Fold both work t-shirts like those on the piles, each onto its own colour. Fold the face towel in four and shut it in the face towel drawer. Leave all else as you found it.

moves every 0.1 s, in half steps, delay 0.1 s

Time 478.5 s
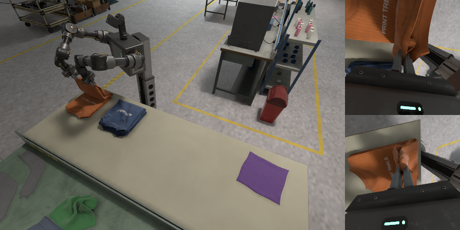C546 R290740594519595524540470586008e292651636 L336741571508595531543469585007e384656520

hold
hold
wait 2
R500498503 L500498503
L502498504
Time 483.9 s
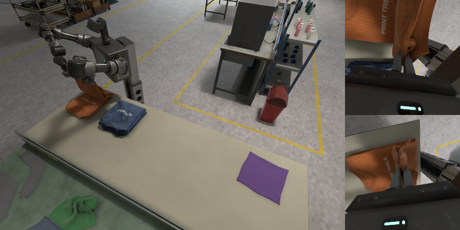C546 R290740594520595524540470586008e248648628 L336740571507595531542469585007e357653497

R490504484501500498500 L491504482501500498500
R483506470503500497500 L483506470
R481508460504500495500 L480510462504500498500
R479512456502498494500 L478514458504500498500
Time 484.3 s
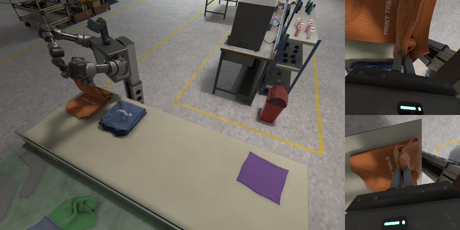C546 R287741589522594525540468586008e249649625 L333742567508594532542468585007e359655494

R481516458502500494500 L478516458505500497500
R480518459504500495500 L478518461504500498500
R480520462505500497500 L480522462504500498500
R480522462505498497500 L483526462504500498500
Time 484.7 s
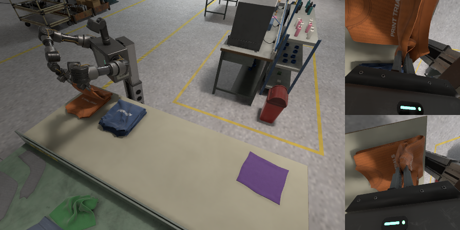C546 R283746580525592528538464585008e251653618 L328746557510593536542463583007e362661490

R481524463 L484528463505500497500
R483530465504500498500 L484530466505500497500
R482534469505500497500 L485532469505500497500e502522491
R484538473505500497500 L485536471504500498500e501520493
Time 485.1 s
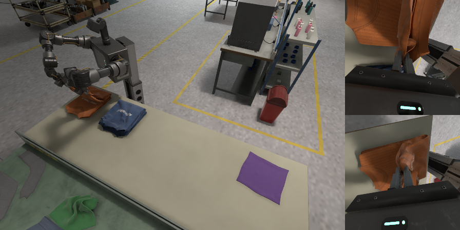C546 R279752573527591532537460584008e255658610 L325752550512591539541459582007e363666487

R485540474505500497500 L488538474504500498500
R488540477504500498500 L490540478504500498500
R490542478504498498500 L490542478505500497500
R493542481504498498500 L490544478505500497500
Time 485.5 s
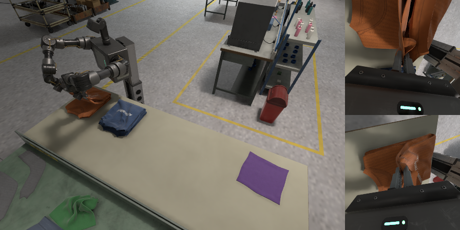C546 R277759569529590534536457583008e258665603 L323760546514590542540456580007e362672486

R493544481505500497500 L491544479505500497500
R493544484505500497500 L491544482504500498500
R493546486507500498500 L492546485504500498500
R493548486 L492548485504500498500
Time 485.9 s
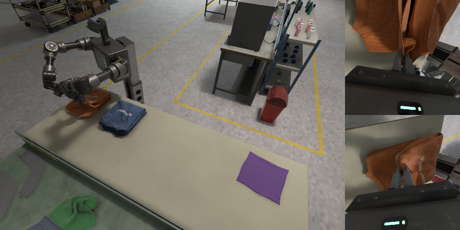C546 R275768565530587538535453581008e263674595 L321769543515588545540453579007e361679486

R495546485504498498500 L495546485506500500500
R496538489 L496538489504500498500
R498530490503500500500 L496528492
R498516496503500500500 L497516497
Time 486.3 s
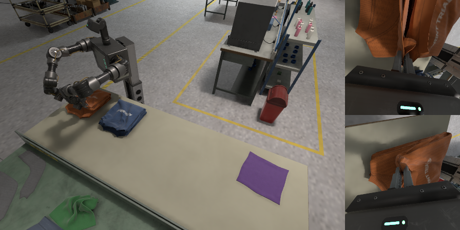C546 R274777562531586540535450580008e268682590 L320777540517586548539450577007e359685486

hold
L502500501502500501500
R502500501 L502498501
hold
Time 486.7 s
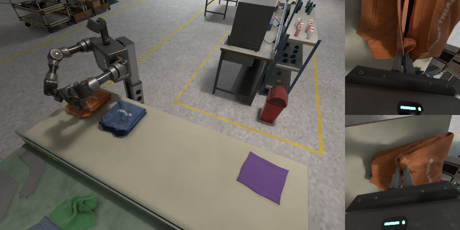C546 R274777562531586541535450579008e269683590 L320778540516586548539450577007e359685486

hold
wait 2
R500514500 L498514499
R498528499501500498500 L497528497501500498500
R498536499503500497500 L497538495503500497500
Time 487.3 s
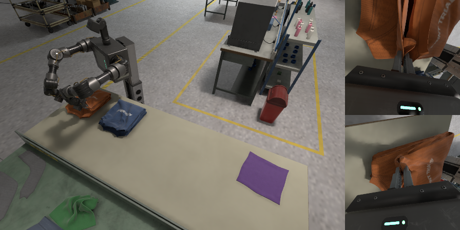C546 R274779563531586541535450579008e270685589 L320779540516586548539450577007e359687486

R498534499 L495534490
R500522500 L500522494
L501510498
hold
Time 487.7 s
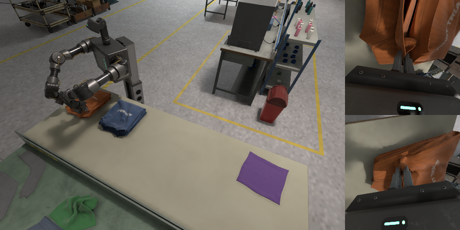C546 R274783562533585541534449579008e271689588 L319785539517585549539448576007e357690487

hold
hold
hold
L501502498500500500500
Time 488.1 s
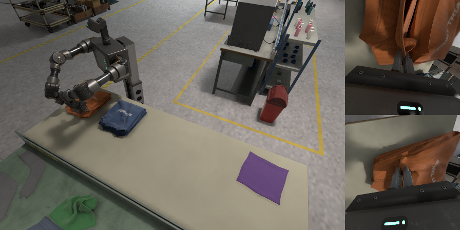C546 R274783562533585541534449579008e271689588 L319785539517585549539448576007e357691487

R500506500502500501505 L501502498500500500503
R500504500500500503500 L500500497
R498504499499500502511 L498498496498500499512
R498498496 L498496496497500500500
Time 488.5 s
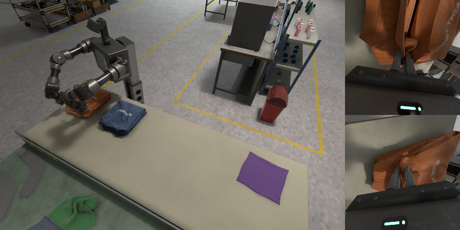C546 R274784562532585541535449579019e271689588 L319785538517585549539448576019e358690486

R498496496497500500509 L497494497499500502509
R498494496 L498494496499500502500
R498494496499500502500 L497494495
hold
